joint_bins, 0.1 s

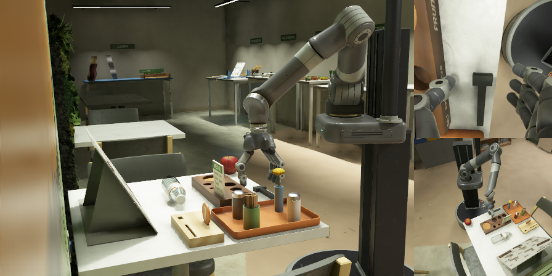R joints -87 52 -63 126 52 58 120, 414 234 771, 0 0 -100, -92 -40 0, 99, tips 0 -63 176, 30 60 178, 0 60 178, -30 60 178. Torso joints 680. Base. Camera 482 1779 1214, 7 -98 -18, -100 -7 -3

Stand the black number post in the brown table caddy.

130 130 131 128 132 127 127 133 128 128 128 128 126 128 128 126 128 128 126 128 128 128 128 128
